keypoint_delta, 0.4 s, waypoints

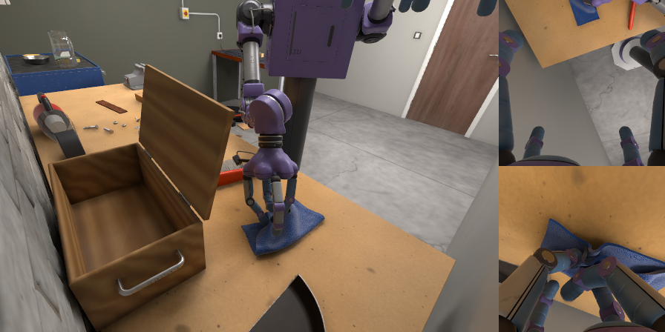R 76 449 455, 6 90 -43, 99 -1 12, 3, tips 0 -13 180, -23 0 138, 0 9 177, -68 0 179. L 289 -22 528, 0 100 0, -92 0 39, 195, tips 0 110 179, 110 0 179, 0 -110 179, -110 0 179. Camera 478, 3 54 84, 100 -5 0

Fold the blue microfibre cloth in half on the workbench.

R497490490511499498501499499t500509495i500500500m500496499r500500500
